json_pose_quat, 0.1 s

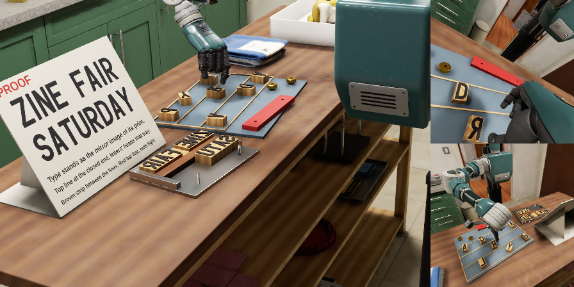R 552 -238 75, 0 1 -100, -95 30 0, 30, tips 15 16 125, 15 78 125, 7 44 74, -10 40 66, -21 39 60. Base. Camera -291 1236 664, 45 -79 -41, -88 -48 -5
{"arm": {"position": [0.552, -0.238, 0.075], "rotation": [0.001, -0.591, 0.807, 0.003], "gripper": 0.030, "thumb": [0.015, 0.016, 0.125], "index": [0.015, 0.078, 0.125], "middle": [0.007, 0.044, 0.074], "ring": [-0.010, 0.040, 0.066], "little": [-0.021, 0.039, 0.060]}, "base": [0.000, 0.000, 0.000]}

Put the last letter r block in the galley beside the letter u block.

{"arm": {"position": [0.559, -0.252, 0.072], "rotation": [0.001, -0.653, 0.758, 0.000], "middle": [0.007, 0.044, 0.073]}}
